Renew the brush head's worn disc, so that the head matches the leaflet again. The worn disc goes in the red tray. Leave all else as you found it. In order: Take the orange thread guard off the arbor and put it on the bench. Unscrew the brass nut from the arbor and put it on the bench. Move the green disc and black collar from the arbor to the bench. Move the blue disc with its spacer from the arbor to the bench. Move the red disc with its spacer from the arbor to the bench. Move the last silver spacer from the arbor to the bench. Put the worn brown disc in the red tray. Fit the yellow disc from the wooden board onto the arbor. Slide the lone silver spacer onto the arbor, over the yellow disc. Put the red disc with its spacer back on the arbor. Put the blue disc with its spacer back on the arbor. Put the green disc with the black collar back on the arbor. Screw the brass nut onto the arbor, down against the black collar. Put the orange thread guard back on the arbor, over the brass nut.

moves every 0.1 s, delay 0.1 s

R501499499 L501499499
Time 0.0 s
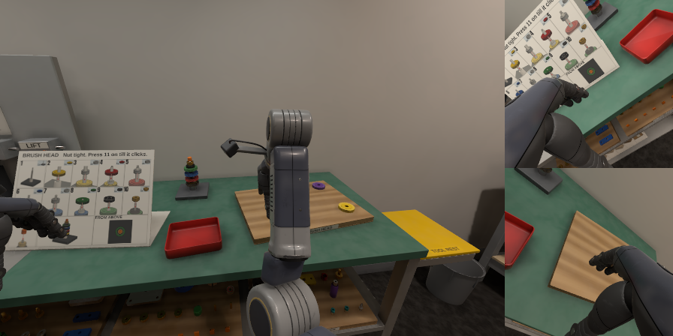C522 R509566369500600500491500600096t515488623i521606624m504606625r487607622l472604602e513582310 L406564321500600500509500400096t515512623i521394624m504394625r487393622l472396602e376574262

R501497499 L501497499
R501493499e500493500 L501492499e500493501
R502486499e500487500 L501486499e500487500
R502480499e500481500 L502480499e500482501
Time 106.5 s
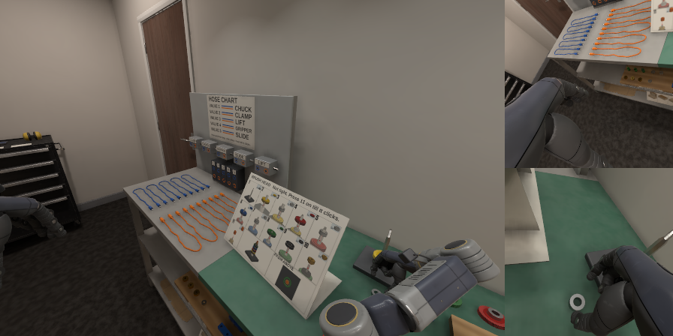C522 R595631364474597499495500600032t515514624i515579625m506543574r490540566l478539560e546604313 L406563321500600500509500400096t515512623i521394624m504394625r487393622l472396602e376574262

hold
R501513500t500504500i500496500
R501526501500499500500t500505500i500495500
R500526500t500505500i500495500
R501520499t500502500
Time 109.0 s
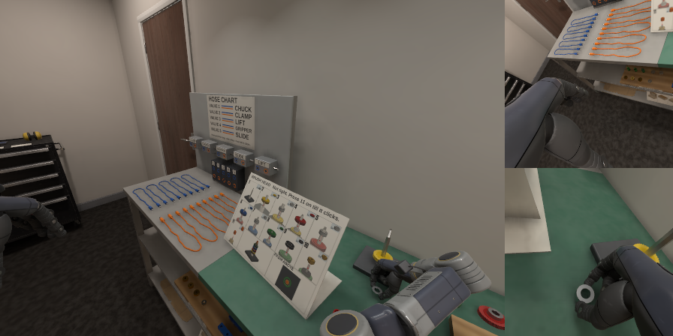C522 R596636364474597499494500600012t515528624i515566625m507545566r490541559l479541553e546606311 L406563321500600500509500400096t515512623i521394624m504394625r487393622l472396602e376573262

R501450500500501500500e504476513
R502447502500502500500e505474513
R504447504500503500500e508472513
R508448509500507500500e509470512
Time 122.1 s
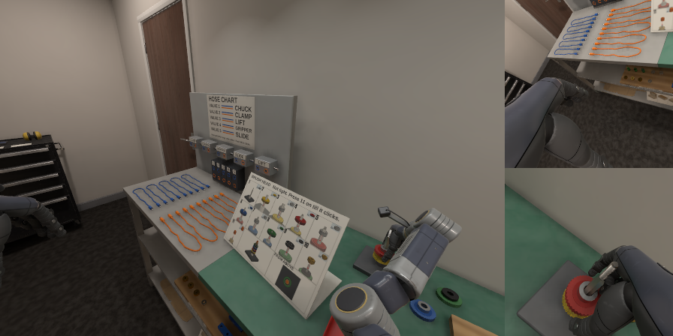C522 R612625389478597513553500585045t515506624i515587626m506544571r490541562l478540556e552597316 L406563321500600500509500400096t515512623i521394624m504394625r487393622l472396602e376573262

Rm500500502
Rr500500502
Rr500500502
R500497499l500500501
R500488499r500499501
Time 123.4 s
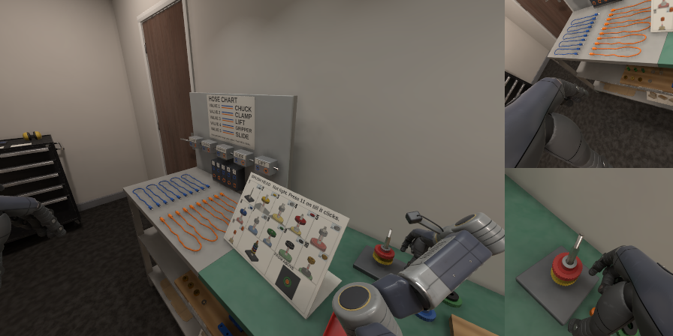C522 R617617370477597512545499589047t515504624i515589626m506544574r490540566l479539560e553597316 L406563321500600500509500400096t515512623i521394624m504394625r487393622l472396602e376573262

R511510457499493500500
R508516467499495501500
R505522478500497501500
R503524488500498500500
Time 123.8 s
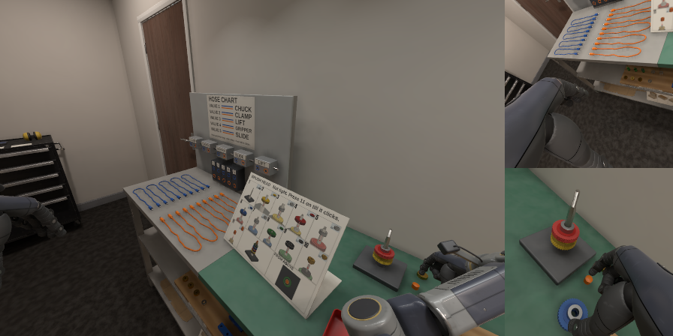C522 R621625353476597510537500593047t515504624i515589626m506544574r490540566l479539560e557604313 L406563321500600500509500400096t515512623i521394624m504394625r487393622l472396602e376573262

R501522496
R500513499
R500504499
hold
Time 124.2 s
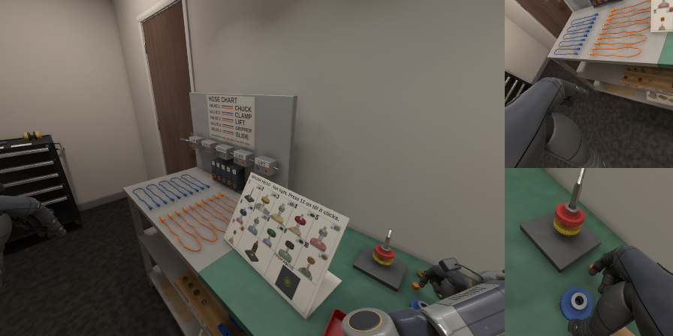C522 R621631352476597509536500593047t515504624i515589626m506544574r490540566l479539560e556607311 L406563321500600500509500400096t515512623i521394624m504394625r487393622l472396602e376573262

hold
R501512499
R501525499
R500526499
R500520499e496505496
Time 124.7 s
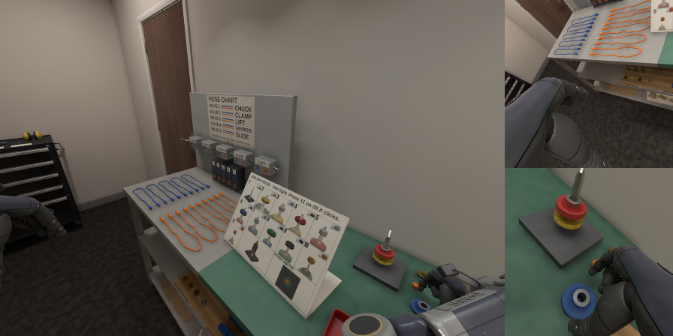C522 R621638352476597509536500593047t515504624i515589626m506544574r490540566l479539560e556611308 L406563321500600500509500400096t515512623i521394624m504394625r487393622l472396602e376573262

R500511499e497501499
hold
hold
Rt500504500i500498500
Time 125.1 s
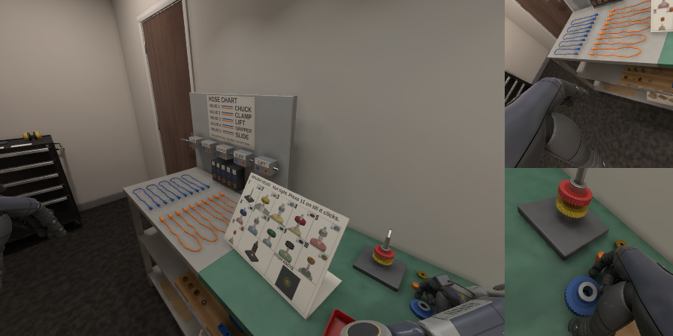C522 R621642352476597509536500593047t515504624i515589626m506544574r490540566l479539560e555611308 L406563321500600500509500400096t515512623i521394624m504394625r487393622l472396602e376573262

Rt500512500i500490500
Rt500512500
Rt500511500i500490500
Rt500502500i501498500
Rt501510499i502489499m500500498r500501498l500501498
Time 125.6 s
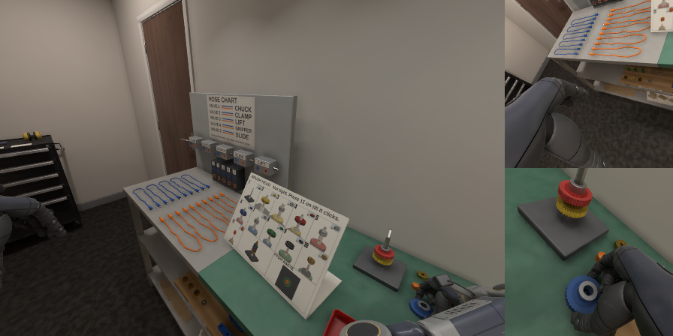C522 R621642352476597509536500593034t515514624i514582626m506544574r490540566l479539560e555611308 L406563321500600500509500400096t515512623i521394624m504394625r487393622l472396602e376573262

Rt501519497i502480497m500500497r500500497l501500497
Rt502521496i502478496m500500497r500500497l501501497
Rt502524495i502476495m500500497r500500497l501501497
Rm500500497r500500497
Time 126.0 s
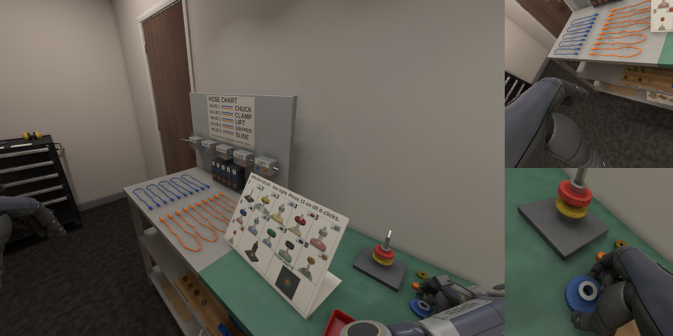C522 R621642352476597509536500593032t515515624i515580626m506544571r490540563l479539557e555611308 L406563321500600500509500400096t515512623i521394624m504394625r487393622l472396602e376573262

Ri502476495m500500497r500500497l500500498
Rm500500497r500501497l500500498
hold
R500498499m500500497r500501497l500501498
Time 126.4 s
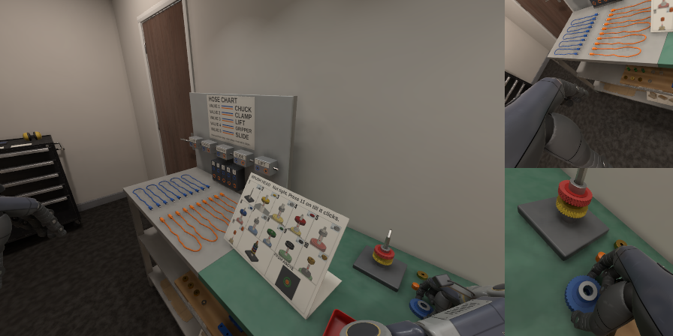C522 R621642352476597509536500593032t515515624i515580625m506544567r490541559l479540554e555611308 L406563321500600500509500400096t515512623i521394624m504394625r487393622l472396602e376573262

R500488500
R500476501m500500497r500501498l500501498
R499465504
R498457509500501500500
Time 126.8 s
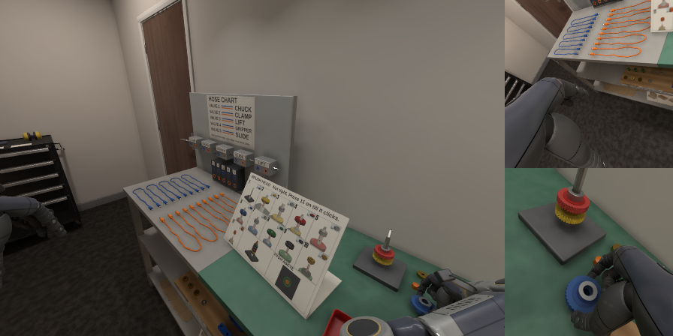C522 R621635353476597509536500593032t515515624i515580625m506544564r490542557l478541552e556608310 L406563321500600500509500400096t515512623i521394624m504394625r487393622l472396602e376573262

R497454514500503500500
R496455518500503500500e501473514
R494458523500503501500m500501499r500501499l500501500
R493461527500504501500
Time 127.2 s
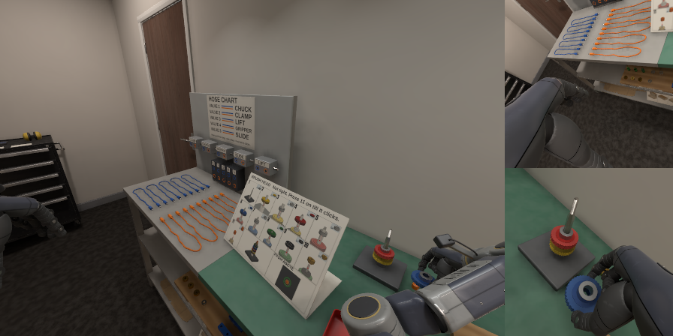C522 R619615360476597510539500592032t515515624i515580625m506544563r490542556l478541551e557596316 L406563321500600500509500400096t515512623i521394624m504394625r487393622l472396602e376574262

R493464530500504500500
R492466532500504500500
R492468535501505500500
R492472536501506499500
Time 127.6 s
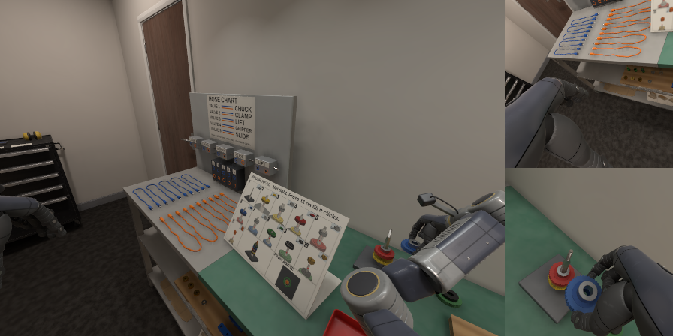C522 R616601372476597511544501590032t515515624i515580625m506545562r490543556l478542551e557588319 L406563321500600500509500400096t515512623i521394624m504394625r487393622l472396602e376573262

R492483532500505499500
R493494526501504500500
R496506516e496498501
R499514507501501500500
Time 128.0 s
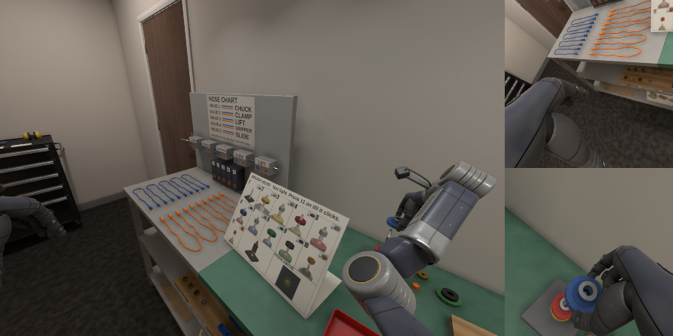C522 R613594388478597513551500586032t515515624i515580625m506545562r490543556l478542551e556581321 L406563321500600500509500400096t515512623i521394624m504394625r487393622l472396602e376573262

R500511502
hold
hold
hold
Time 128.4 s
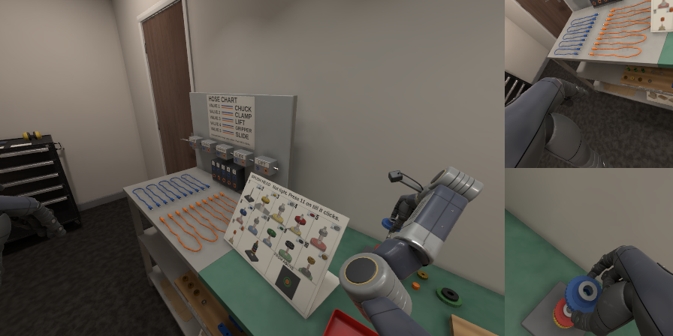C522 R613598389478597514552500586032t515515624i515580625m506545562r490543556l478542551e556583320 L406563321500600500509500400096t515512623i521394624m504394625r487393622l472396602e376573262

R499503498500503500500
R499508497500505500500
R499511498
R500513498
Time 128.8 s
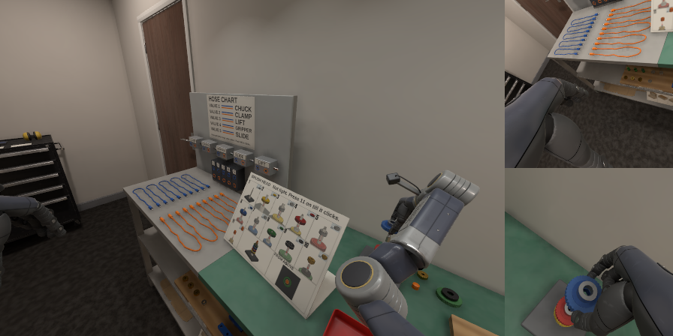C522 R612601389478597515555500583032t515515624i515580625m506545562r490543556l478542551e554586320 L406563321500600500509500400096t515512623i521394624m504394625r487393622l472396602e376573262

R501515499
R501518499
R500517498
R500514498
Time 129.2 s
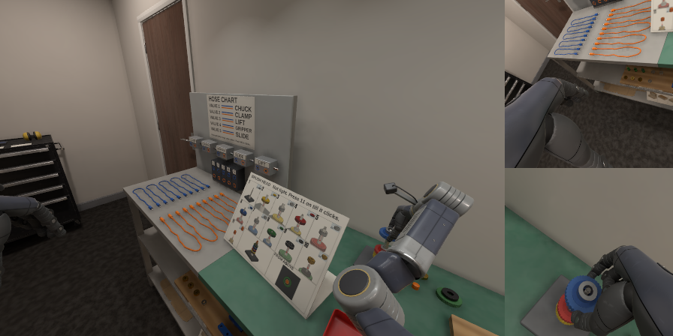C522 R612608389478597515555500583032t515515624i515580625m506545562r490543556l478542551e553589319 L406563321500600500509500400096t515512623i521394624m504394625r487393622l472396602e376573262

R500518499
R500524499
R500520499
R500513499t500518497i502482497
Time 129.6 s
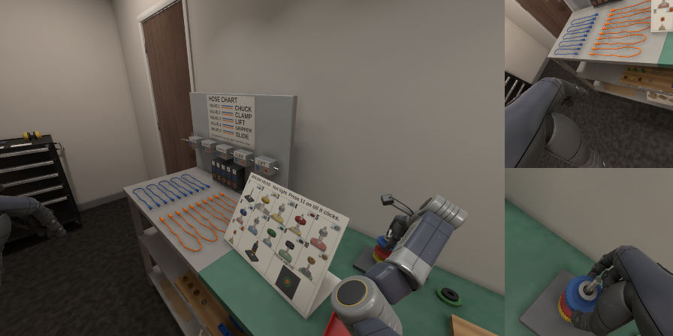C522 R612617389478597515555500583032t515515624i515580625m506545562r490543556l478542551e552595317 L406563321500600500509500400096t515512623i521394624m504394625r487393622l472396602e376573262

R500506499t500506500i501494500
Rt500499500i500501500
Rt500498500i500502500
Rt501497500i500503500
Rt500496500i500503500
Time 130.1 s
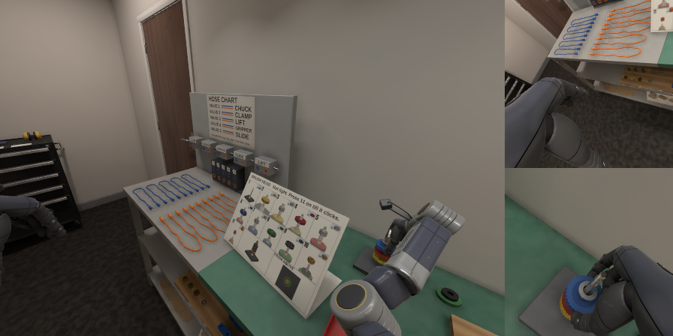C522 R612619389478597515555500583037t515512624i515583625m506545562r490543556l478542551e552596316 L406563321500600500509500400096t515512623i521394624m504394625r487393622l472396602e376573262

Rt500493500i500506500m500499505r500498504l501498503
Ri500503500m500498507r500499504l500499503
Rt500497500m500498508r500498507l500499504
Rm500500506l500499502
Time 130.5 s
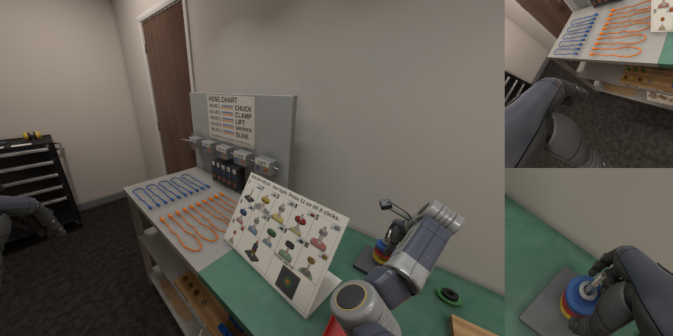C522 R612619389478597515555500583044t515506624i515587625m506543569r490541560l478541554e552596316 L406563321500600500509500400096t515512623i521394624m504394625r487393622l472396602e376573262

Rm500501504r500500503l501498504
Rm500501503r500500502
Rr500500502l501499503
hold
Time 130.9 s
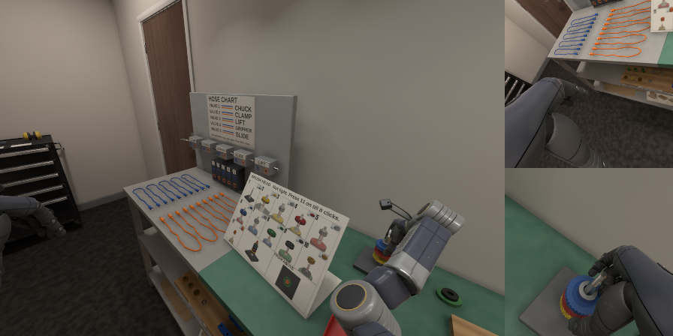C522 R612619389478597515555500583044t515506624i515587625m506544574r490540565l479539558e552596316 L406563321500600500509500400096t515512623i521394624m504394625r487393622l472396602e376573262

Rr500500501l500500501
R501499498t499498500i500502500r500500501
R504494496
R509490493t500499500
R518496486e509495502
R526506479
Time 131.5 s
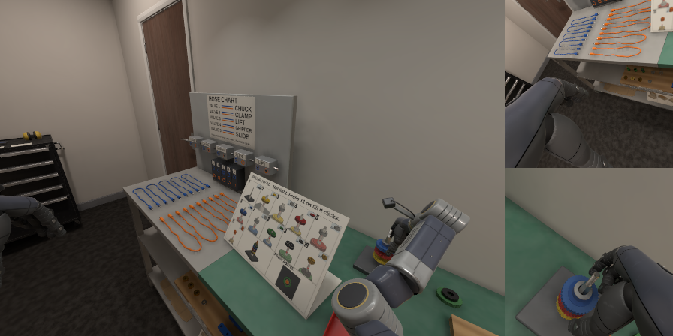C522 R615616387479597515555500583047t515505624i515589625m506544574r490540566l479539559e554595317 L406563321500600500509500400096t515512623i521394624m504394625r487393622l472396602e376573262

R532512475
R536515472
R536516471500499500500
R535516472
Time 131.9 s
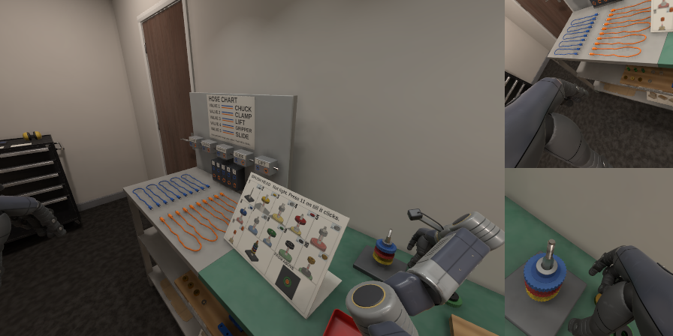C522 R628621377478597515555500583047t515505624i515589625m506544574r490540566l479539559e561596316 L406563321500600500509500400096t515512623i521394624m504394625r487393622l472396602e376573262

R535515473
R534515474
R527512478
R518508484
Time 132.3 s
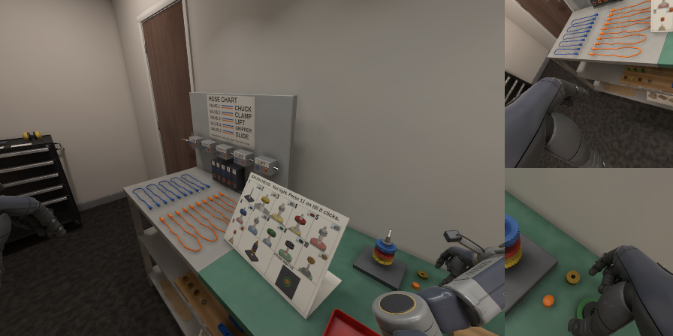C522 R645629364478597514555500584047t515505624i515589625m506544574r490540566l479539559e574599312 L406563321500600500509500400096t515512623i521394624m504394625r487393622l472396602e376573262

R509503492
Re502496501
R500499499
hold
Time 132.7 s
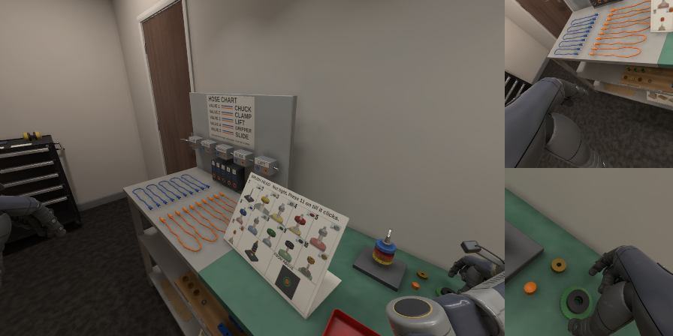C522 R648631362478596514555500584047t515505624i515589625m506544574r490540566l479539559e575598311 L406563321500600500509500400096t515512623i521394624m504394625r487393622l472396602e376573262

R500502499
R500512499
R500523499
R500525499
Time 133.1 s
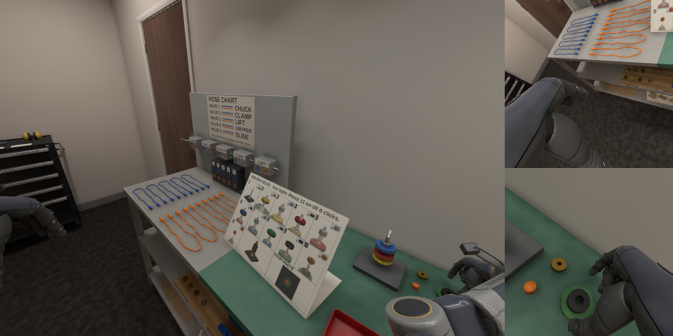C522 R648634362478597514555500584047t515505624i515589625m506544574r490540566l479539559e575599311 L406563321500600500509500400096t515512623i521394624m504394625r487393622l472396602e376574262

R500520499500500500500
R500511499
hold
hold
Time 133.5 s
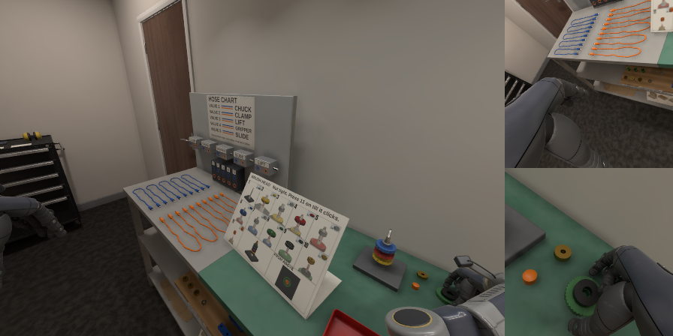C522 R648642362478597514554500584047t515505624i515589625m506544574r490540566l479539559e575603309 L406563321500600500509500400096t515512623i521394624m504394625r487393622l472396602e376574262

R499499499t500504500i500496500
Rt500511500i500488500
Rt500511500
Rt500510500i500490500
Rt500504500i501495500
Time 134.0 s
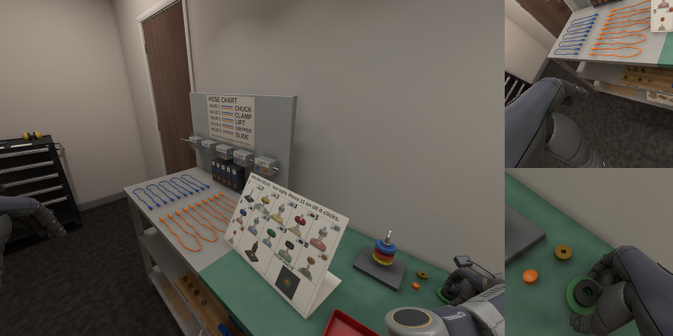C522 R648642362478597514555500584035t515512625i514580626m506544574r490540566l479539559e575603309 L406563321500600500509500400096t515512623i521394624m504394625r487393622l472396602e376574262

Rt501512498i502487498m500500497r500500497l500501498
Rt501521497i502478496l501500497
Rt501522496i502478496m500500497r500500497l501501497
Rt501525495i502476495m500500497r500500497l501501498
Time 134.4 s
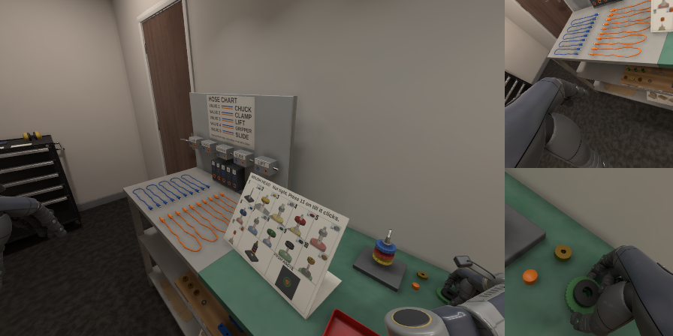C522 R648642362478597514555500584033t515513624i515578625m506544571r490540563l479539556e575603309 L406563321500600500509500400096t515512623i521394624m504394625r487393622l472396602e376574262

Rm500500497l501501498
Rm500500497r500500497l500500498
Rm500500497r500500497l500500498
hold
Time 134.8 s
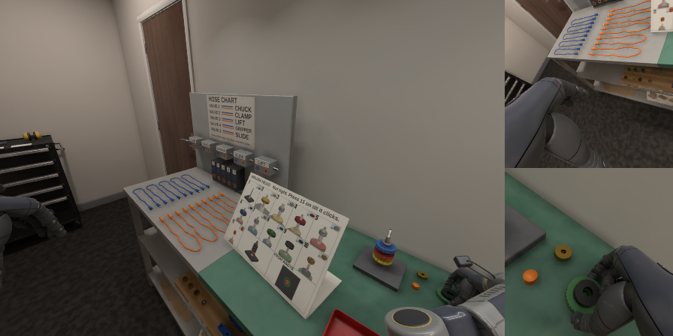C522 R648642362478597514555500584033t515514624i514579625m506544567r491540560l479540554e575603309 L406563321500600500509500400096t515512623i521394624m504394625r487393622l472396602e376574262

R500497499m500500497r500501497l500501498
R499488500
R497476501m500500497r499501498l500501498
R492464505
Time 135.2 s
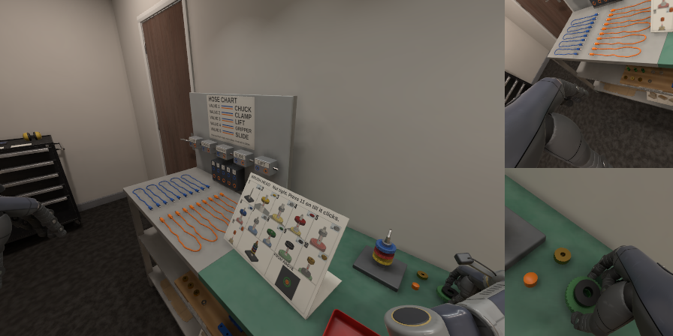C522 R647637362478597514555500584033t515514624i514579625m506544564r490541557l479541552e574601310 L406563321500600500509500400096t515512623i521394624m504394625r487393622l472396602e376574262

R486457510500499500500e493481512
R481455514m500501499r500502499l500501500
R477457516
R475460518500499500500
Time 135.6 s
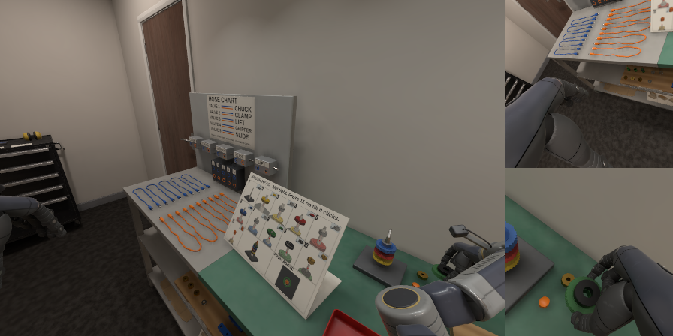C522 R640618368478597514554500584033t515514624i514579625m506545562r490543556l478542551e570594315 L406563321500600500509500400096t515512623i521394624m504394625r487393622l472396602e376573262

R474463520
R472465521500499501500
R470466521
R469468522500499500500
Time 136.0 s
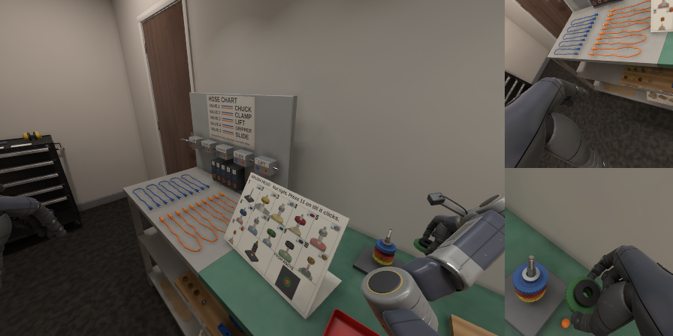C522 R627603378478597514553500585033t515514624i514579625m506545562r490543556l478542551e564587318 L406563321500600500509500400096t515512623i521394624m504394625r487393622l472396602e376573262

R469471523e485482507
R471480521500499500500e485486505
R475490518e487493503
R484504512500499500500
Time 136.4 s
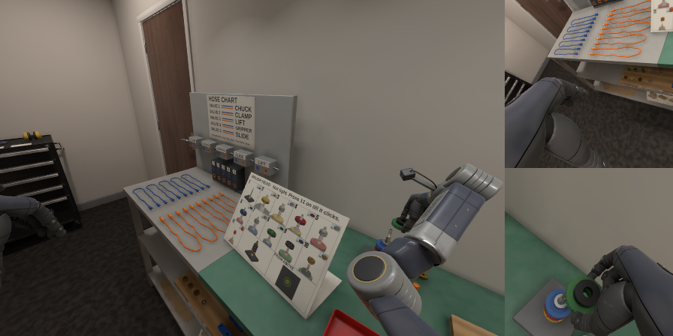C522 R615594388478597513552500586033t515514624i514579625m506545562r490543556l478542551e558581321 L406563321500600500509500400096t515512623i521394624m504394625r487393622l472396602e376573262

R493513505
R498510501
hold
hold
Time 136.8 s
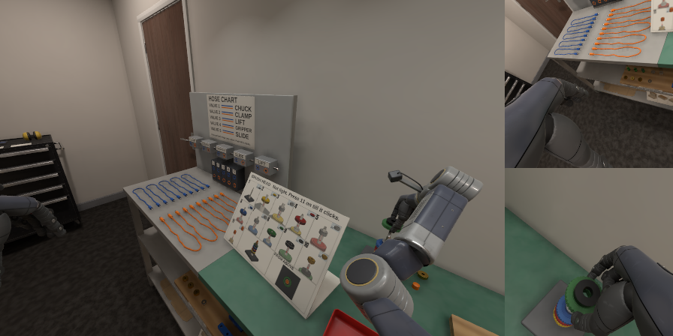C522 R612598389478597513551500586033t515514624i514579625m506545562r490543556l478542551e556583320 L406563321500600500509500400096t515512623i521394624m504394625r487393622l472396602e376573262

hold
R500503499500502500500
R500507499500504500500
R500510499
R500512498500501500500
